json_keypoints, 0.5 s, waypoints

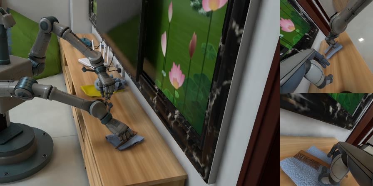R 800 16 389, 23 26 -94, 97 -17 19, 16, tips 17 23 105, 17 72 105, 6 37 87, -9 31 78, -18 32 70. L 586 179 504, 10 -5 -99, -89 44 -11, 29, tips 15 -26 122, 23 -69 123, 6 -70 123, -9 -31 79, -18 -32 70. Camera 1298 -1118 1256, -33 84 -44, 91 40 8
{"right": {"points": [771.5, -14.9, 501.7, 782.2, 19.5, 385.9, 816.9, 13.3, 392.8], "thumb": [16.9, 23.2, 104.7], "index": [17.0, 71.7, 105.3], "middle": [6.2, 36.6, 86.6], "ring": [-8.6, 31.1, 78.3], "little": [-18.3, 31.7, 70.4]}, "left": {"points": [575.0, 185.2, 622.9, 564.8, 189.6, 500.9, 608.1, 168.3, 506.2], "thumb": [14.9, -25.8, 121.9], "index": [23.4, -69.3, 123.1], "middle": [6.2, -69.5, 122.8], "ring": [-8.9, -31.3, 78.8], "little": [-17.7, -32.3, 69.9]}}

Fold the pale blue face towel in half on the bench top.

{"right": {"points": [751.6, -57.9, 578.6, 753.4, -31.3, 460.2, 789.4, -35.8, 465.4], "thumb": [16.8, 22.6, 105.0], "index": [16.7, 72.1, 105.2], "middle": [6.0, 36.7, 86.9], "ring": [-8.7, 31.2, 76.7], "little": [-18.0, 31.9, 71.0]}, "left": {"points": [574.9, 185.2, 622.9, 564.8, 189.6, 501.0, 608.1, 168.3, 506.3], "index": [23.3, -68.8, 123.0], "middle": [6.2, -70.1, 122.5], "ring": [-9.1, -31.2, 77.4], "little": [-17.6, -32.5, 70.6]}}
